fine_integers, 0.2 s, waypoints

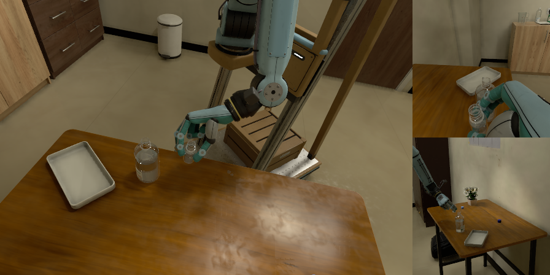R 660 310 129, 55 31 -77, 59 -80 10, 21, tips 15 26 125, 24 61 125, 7 64 126, -10 42 56, -22 42 51. Camera 880 635 576, -45 -55 -71, -83 55 10
65997,30999,12927,-26933,-9324,-10070,2123,1536,2637,12451,2420,6128,12539,689,6392,12596,-1041,4242,5595,-2192,4182,5051

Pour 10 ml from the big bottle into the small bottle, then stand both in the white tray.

65712,32794,10818,-26269,-8587,-10340,706,1634,3791,12200,2339,5616,12444,647,5711,12360,-972,4153,5677,-2123,4094,5223
